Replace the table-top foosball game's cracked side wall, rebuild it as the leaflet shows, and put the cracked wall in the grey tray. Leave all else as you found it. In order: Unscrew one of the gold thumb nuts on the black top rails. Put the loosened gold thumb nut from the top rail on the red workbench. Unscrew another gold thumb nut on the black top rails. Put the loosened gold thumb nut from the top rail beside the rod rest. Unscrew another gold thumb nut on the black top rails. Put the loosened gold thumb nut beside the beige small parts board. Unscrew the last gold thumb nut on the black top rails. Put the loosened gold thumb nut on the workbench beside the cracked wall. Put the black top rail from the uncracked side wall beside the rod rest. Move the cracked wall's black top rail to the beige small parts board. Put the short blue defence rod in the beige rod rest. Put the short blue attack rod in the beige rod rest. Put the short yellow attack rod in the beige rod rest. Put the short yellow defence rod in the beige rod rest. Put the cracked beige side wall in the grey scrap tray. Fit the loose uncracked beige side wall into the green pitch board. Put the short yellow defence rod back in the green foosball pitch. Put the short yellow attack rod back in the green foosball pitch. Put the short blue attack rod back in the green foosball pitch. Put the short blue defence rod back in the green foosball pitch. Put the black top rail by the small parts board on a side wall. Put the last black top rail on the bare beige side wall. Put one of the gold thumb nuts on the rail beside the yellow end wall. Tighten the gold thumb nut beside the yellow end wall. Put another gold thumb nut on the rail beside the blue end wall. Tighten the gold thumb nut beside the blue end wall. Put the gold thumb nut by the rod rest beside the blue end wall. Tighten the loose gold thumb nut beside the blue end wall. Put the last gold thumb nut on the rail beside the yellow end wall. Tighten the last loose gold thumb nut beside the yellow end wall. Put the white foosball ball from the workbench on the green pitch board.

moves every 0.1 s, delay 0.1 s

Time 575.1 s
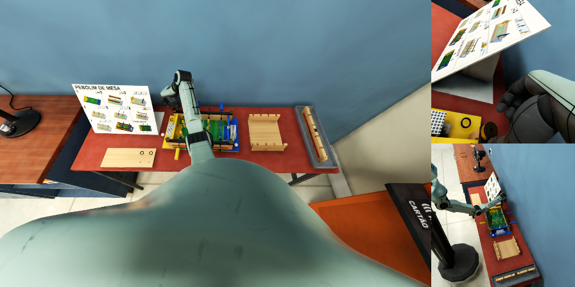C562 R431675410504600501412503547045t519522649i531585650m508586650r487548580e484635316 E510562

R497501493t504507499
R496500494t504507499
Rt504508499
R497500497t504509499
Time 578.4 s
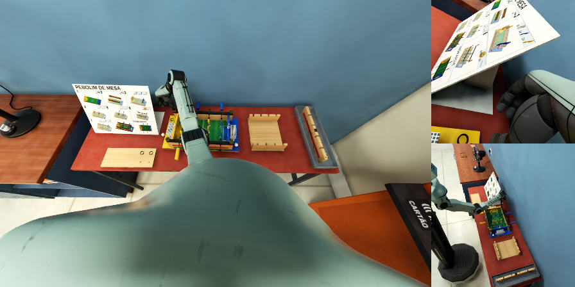C562 R424675412504600501412503548037t518530648i531585650m508586650r487548580e480631319 E510562

R508501503t498491501
R508501502t498490501
R508501500t500489502
R507501498t502489502
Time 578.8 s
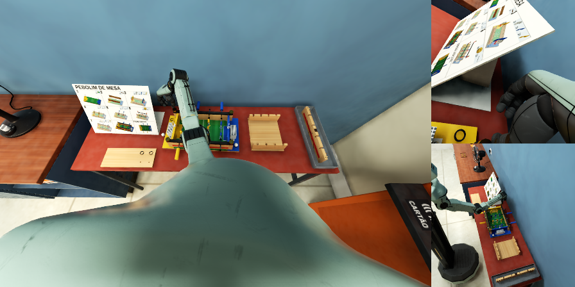C562 R426675413504600501412503548037t515529648i531585650m508586650r487548580e481630319 E510562

R506501497t503490502
R506501496t505491501
R506502495t506493501
R506502495t507494501
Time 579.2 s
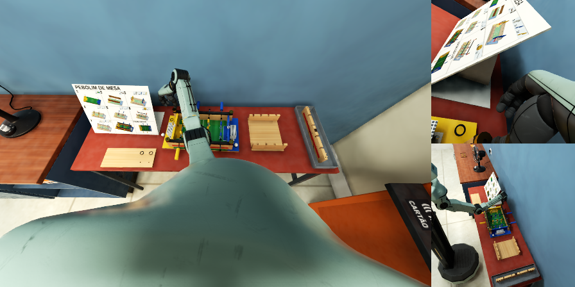C562 R428675413504600502412503547043t514523649i531585650m508586650r487548580e482631319 E510562

R504501494t508497501
R503500493t508500500
R502500493t508502500
R501500493t508504500
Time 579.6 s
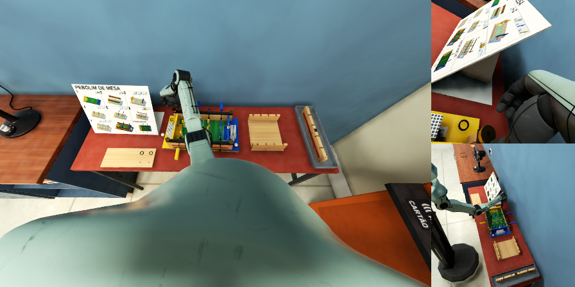C562 R430675411504600501412503547047t517519649i531585650m508586650r487548580e483634317 E510562

R500500493t507506499
R499500493t506508499
R497500493t505509499
R496500493t504509499
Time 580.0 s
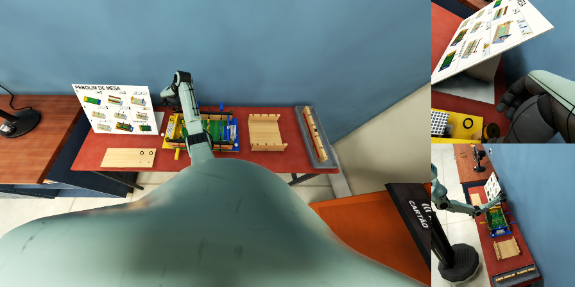C562 R431676409504600501412503547046t521520649i531585650m508586650r487548580e483636315 E510562

R496500495t504510499
Rt503511499
Rt502512499
Rt501513498
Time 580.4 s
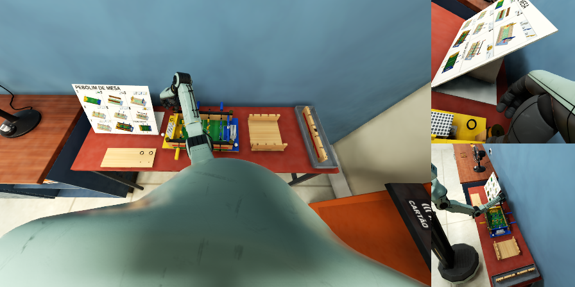C562 R430676408504600501412503547045t523521649i531585650m508586650r487548580e483636315 E510562

Rt500514498
hold
R496500499t499515498
R494500498t499515498
R493500497t499516498
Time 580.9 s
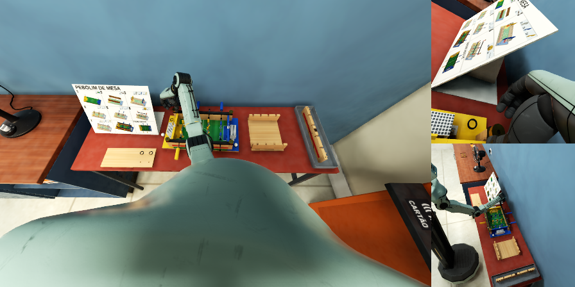C562 R430676407504600501412503548044t521523649i531585650m508586650r487548580e483637314 E510562

R492500497t500517497
R491500498
R491499499t499517497
R492499501t497516497
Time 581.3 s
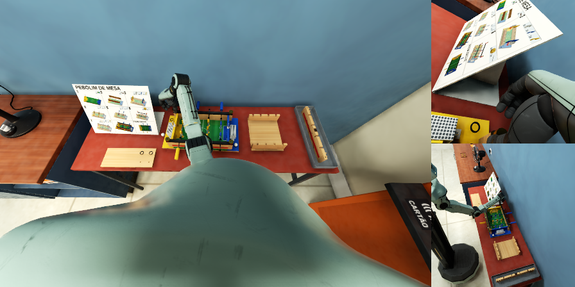C562 R428676406504600501412503548039t523528649i531585650m508586650r487548580e482637313 E510562

R494499502t495511498
R495500502t495504499
R495500502t495498500
R496500503t496495501
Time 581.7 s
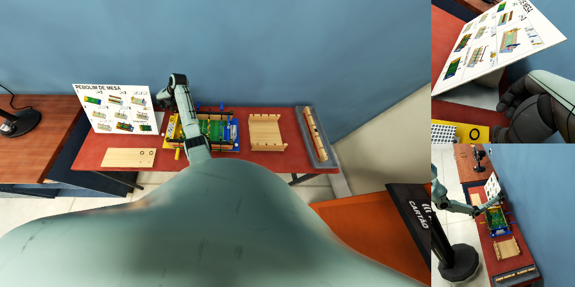C562 R425676406504600501412503548026t521540647i531585650m508586650r487548580e481636314 E510562

R496499504t496493501
R496500504t496493501
R497500504t498492501
R499500505t498492501
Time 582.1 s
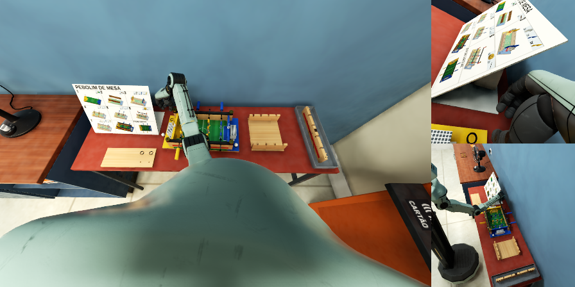C562 R423676407504600501412503548033t518534648i531585650m508586650r487548580e480635315 E510562

R499500505t499492501
R500500505t498492501
R501500506t498492500
R503500506t497493500
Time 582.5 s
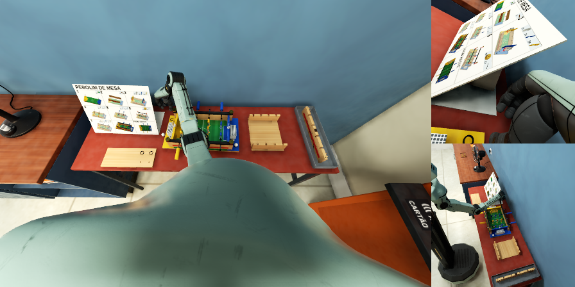C562 R422676409504600501412503548038t520529648i531585650m508586650r487548580e479633317 E510562

R504500506
R505501506
R506501505t496493501
R507501504t495493501
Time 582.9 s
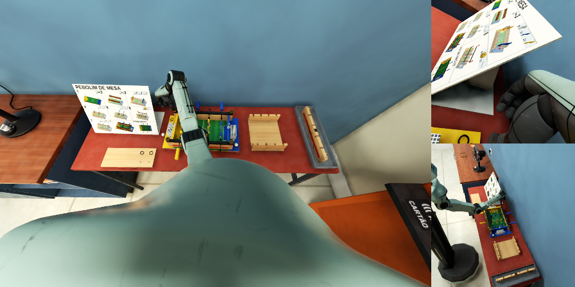C562 R423675412504600501412503548038t521529648i531585650m508586650r487548580e480631319 E510562

R507501504t495492501
R508501503t494490501
R508501503
R508501501t496487501
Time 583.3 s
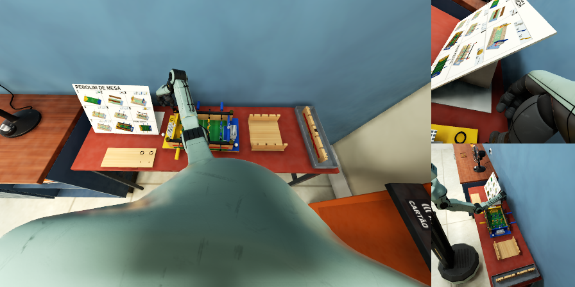C562 R425675413504600501412503548035t518531648i531585650m508586650r487548580e481630320 E510562

R508501499t499488501
R507501497t501490501
R506501497t503492501
R505501496t505495501
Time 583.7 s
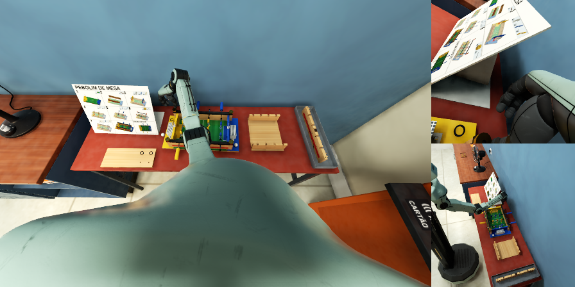C562 R428675413504600501412503548045t514522649i531585650m508586650r487548580e482631319 E510562

R505501495t506498501
R504501494t507500501
R503500494t506503500
R502500494t506505500
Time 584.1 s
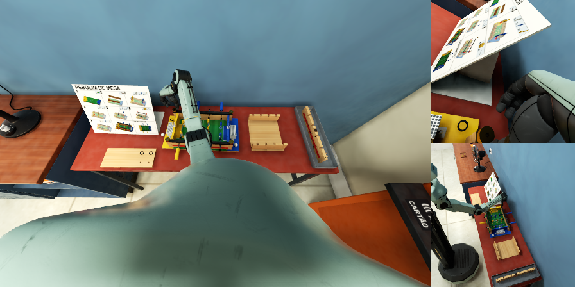C562 R430676412504600501412503547048t517519649i531585650m508586650r487548580e483633318 E510562

R501500494t506506500
R500500493t506507500
R499500492t507508500
R497500492t507508499
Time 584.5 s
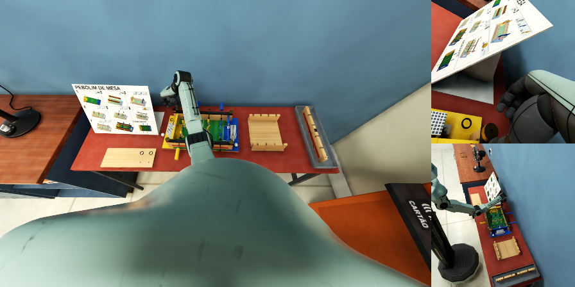C562 R431676410504600501412503547045t517521649i531585650m508586650r487548580e483635316 E510562

R496500493t507509499
hold
R496500498t505511499
hold
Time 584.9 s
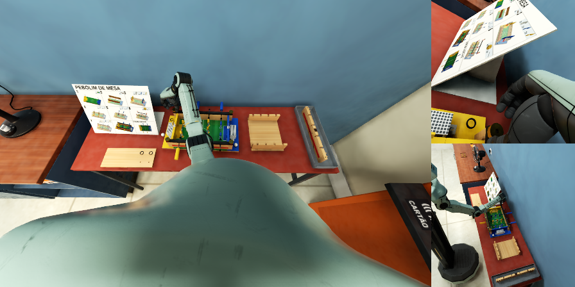C562 R431676408504600501412503547045t521522649i531585650m508586650r487548580e483636315 E510562

Rt502512498
Rt501513498
Rt501514497
R495500498t501514497
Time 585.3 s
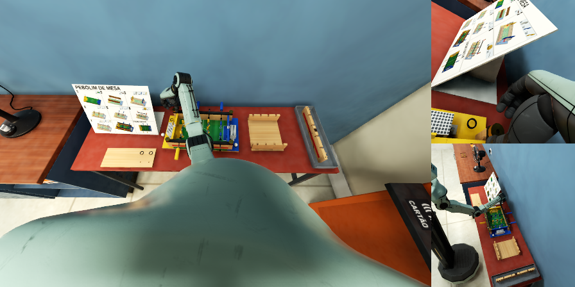C562 R431676408504600501412503548044t522523649i531585650m508586650r487548580e483636315 E510562

R493500497t500515497
R491499496
R491499497t500516497
R491499498t500516497
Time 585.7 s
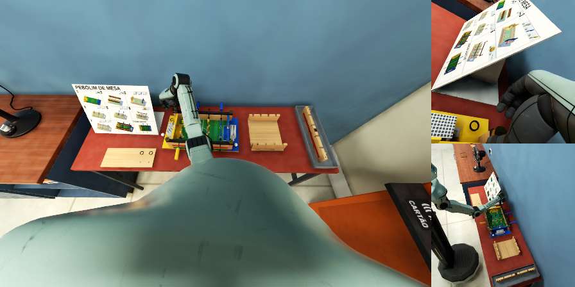C562 R429676406504600501412503548042t523525649i531585650m508586650r487548580e482637314 E510562

R492499500t498515497
R494499502t496512498
R495499502t495505499
R495500502t494501500
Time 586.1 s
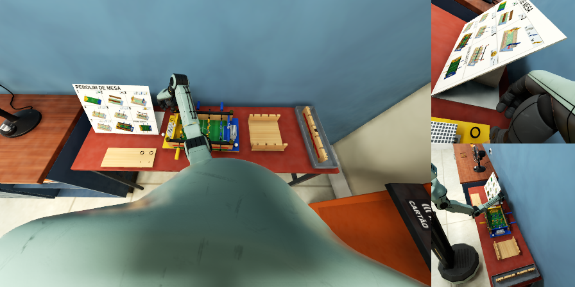C562 R426676406504600501412503548028t523539646i531585650m508586650r487548580e482637313 E510562

R495500502t495497501
R495500502t495494501
R496500503t496493501
R497500505t496493501
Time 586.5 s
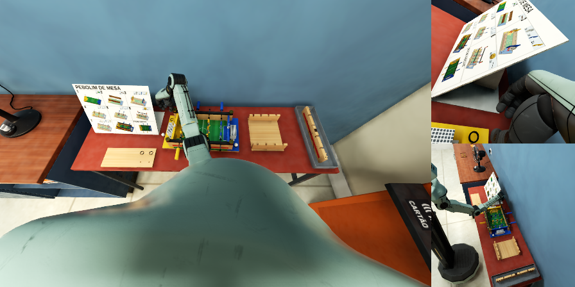C562 R424676406504600501412503548033t520533648i531585650m508586650r487548580e480636314 E510562

R498500506t496494501
R499500506t496494501
R499500506t495494501
R500501507
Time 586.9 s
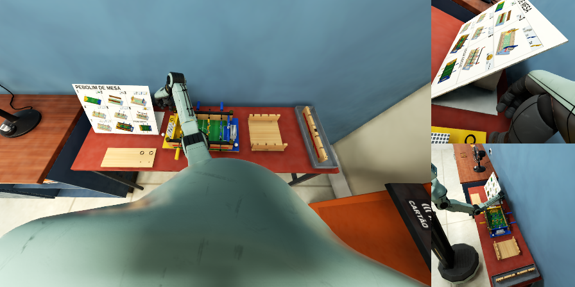C562 R423676408504600501412503548037t521529649i531585650m508586650r487548580e480634316 E510562

R502501507t495495500
R503501506t495495500
R503500506t495494500
R503500506
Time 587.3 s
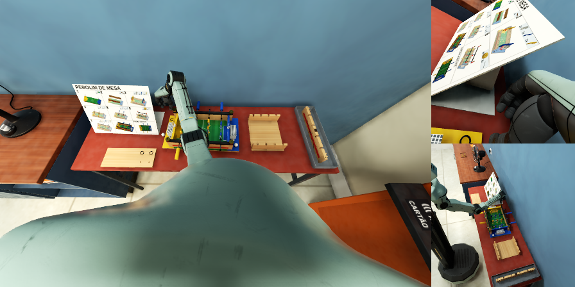C562 R422676411504600501412503548038t519528649i531585650m508586650r487548580e479632318 E510562

R502501506t496494500
R502501508
R503501510t498495500
R508501508t500496500
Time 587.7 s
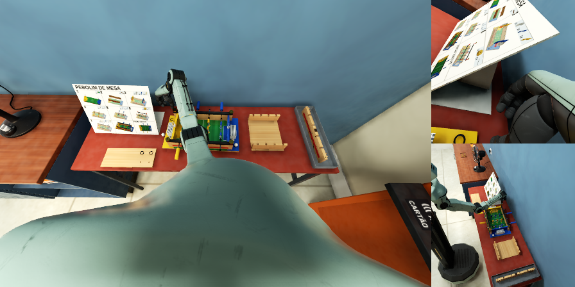C562 R423676414504600501412503548043t515523649i531585650m508586650r487548580e479628321 E510562

R512500506t503502500
R509499503t504504500
hold
hold
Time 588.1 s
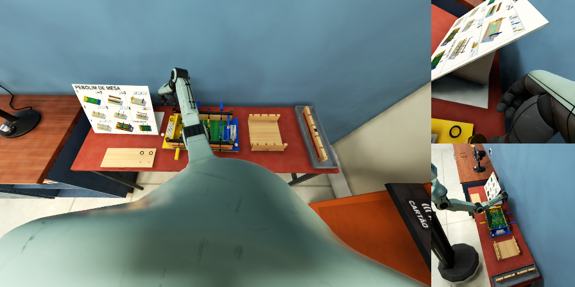C562 R426676416504600501412503548041t519526649i531585650m508586650r487548580e480628322 E510562

hold
R507500498
R514500496
R515500494
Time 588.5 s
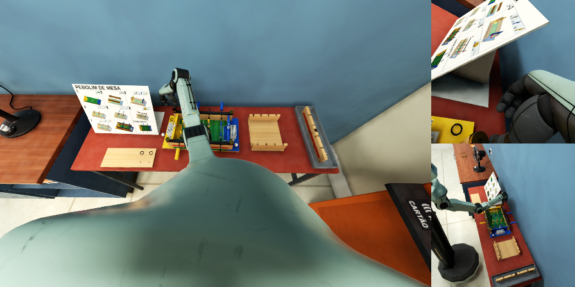C562 R430676415504600501412503548040t519526649i531585650m508586650r487548580e482630321 E510562

R512500491
R509500488
R506501486
R503501484
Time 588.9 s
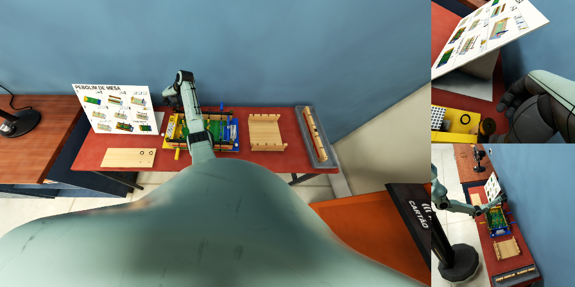C562 R434676410504600502412502548040t519526649i531585650m508586650r487548580e485635316 E510562

R501501484t500502500i500499500m500498500
R500501490t500505500i500495500m500494500
Rt500508500i500492500m500491500
R500500500t500510500i500490500m500489500
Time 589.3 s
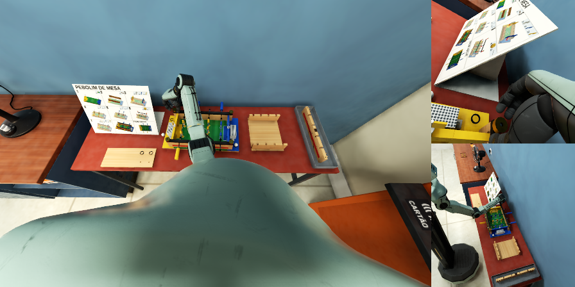C562 R434676406504600501412503548031t519531649i531581650m508580650r487548580e485639313 E510562

R500499500500501500500t500509500i500496500m500494500
R500499500t500501500i500495500m500495499
R499500500500503500500t500502499i500499500m500498499
R499500500500516500500t501508497i499497499m500495497r500501497
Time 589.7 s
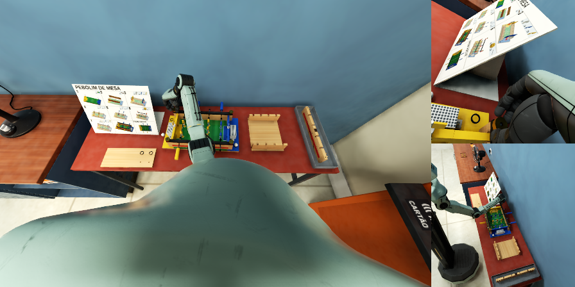C562 R434676406504600501413503550021t519534649i531574650m508575650r487548580e485639312 E510562

R499500500500529500500t501513496i499496498m500494497r500500496
R499499499500534500500t502513496
R499499499500535500500t502514496i500495498m500495498r500500497
R498499499500535500500m500494498r500500497
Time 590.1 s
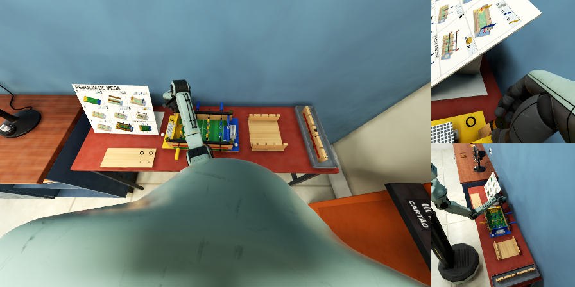C562 R435676406504600499441503581018t519537648i530574649m508574649r487548576e484644305 E510562

R498499499501535499500m499493498r500500497
R498499499501535499500i499495499r500500497
R499499499500535499500r500501497
R499500500500535499500
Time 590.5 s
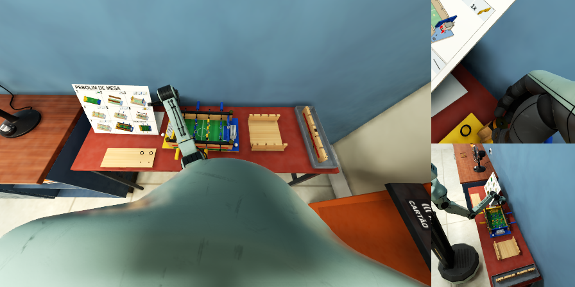C562 R437676405502600497497503600017t519538648i531573649m507574650r487549572e477647299 E510562

R499500500500536499500r500501497
R499500499500537500500
R498500499500535500500t502510498i499496499m500494498
R498499499500522499500t501504499i500498499m500498499r500500501
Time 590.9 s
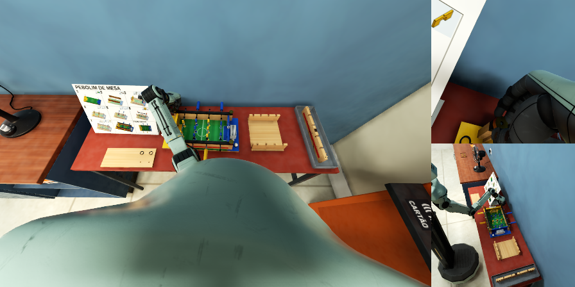C562 R438676404500600496543503590017t519538648i531573649m507574650r487550569e470643301 E510562

Rt500499500i500500499m500500499
R499500499i500501500m500501500
Rt500499500
Rt500499500i500501500m500501500
Rt500497500i500502500m500502500
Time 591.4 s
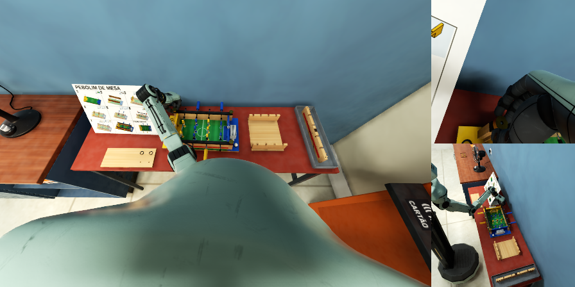C562 R437676403501600496554503584021t519536648i531576649m507577650r487550570e467640303 E510562

Rt500493500i500507500m500508499r500499503
Rt500491500i499511500m501511499r500499506
Rt500494501i499508501m501509500r500499507
Rm501503501r500500506
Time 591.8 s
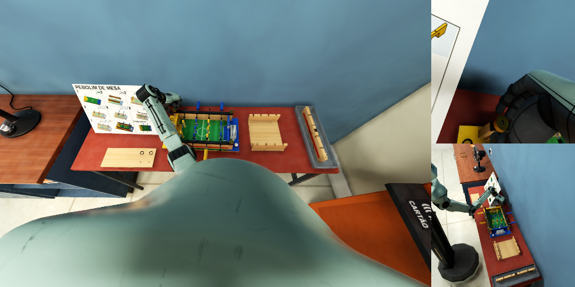C562 R437676403501600496554503584039t519528648i530585650m508587649r487549575e467640303 E510562

R500500500500492500500r500500504
R500500501500477500500t501499500m500498500
R502500500500467500500
R502499500500464500500
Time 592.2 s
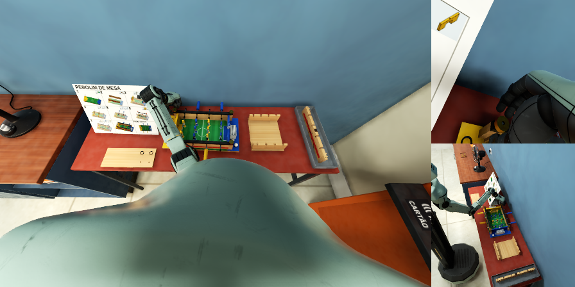C562 R437676404502600496527503596040t519527649i530586650m508586650r487549579e472644300 E510562

R501499500500465501500
R501500500500465501500
R501500501500465501500
R502500501500466501500
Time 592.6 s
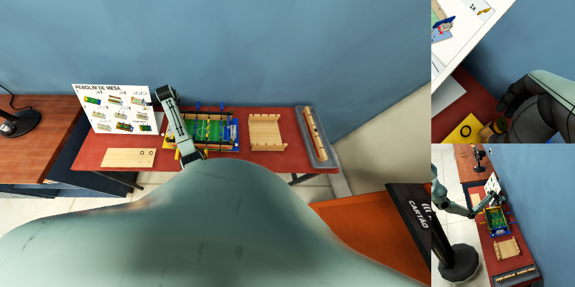C562 R436676405504600498474503596040t520527649i530586650m508586650r487549579e480647300 E510562

R502499500500466501500
R502499500500465501500
R501499501500465501500
R501500501499465500500
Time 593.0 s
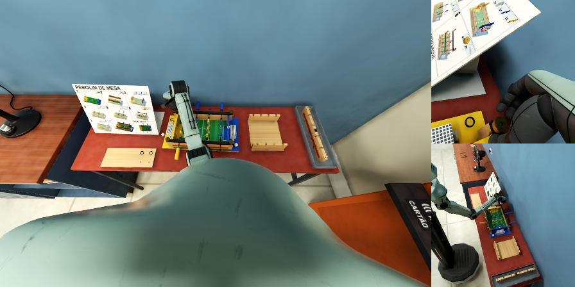C562 R435676406505600500429503570040t520527649i530586650m508586650r487549579e484643307 E510562

R501499501499464500500
R501499501500464501500
R500499500500465501500t500502500i500497500m500498500
R501499500499471501500t500505500i500493500m500494500
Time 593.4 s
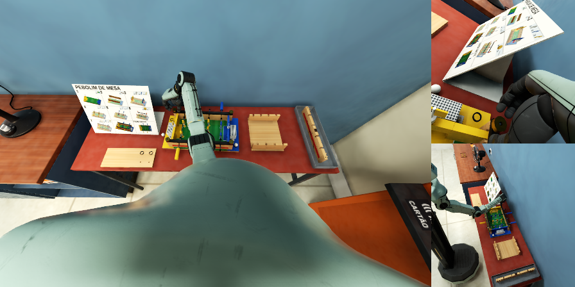C562 R434676406504600503405503530040t520527649i530586650m508586650r487549579e485636316 E510562

R500499500499477501500t500509500i500490500m500491500
R500500500499480500500t500511500i500494500m500489500
R500499500500480500500t500509500i500494500m500495500
R500499500500482500500t500499500i500498500
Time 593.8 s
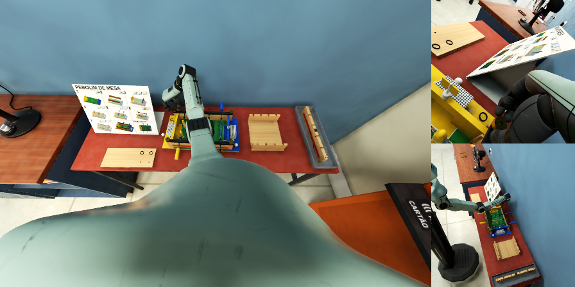C562 R433676405503600503401503490021t520535649i530576650m508575650r487549579e484620329 E510562

R500499500500490500500t500503499i500497499m500500499
R499499500500498500500t500508497i500494498m500497498r500500497
R500500501500509500500t501512497i499494498m500495498
R500500500500517500500t500506498i500497499m500498499r500500496
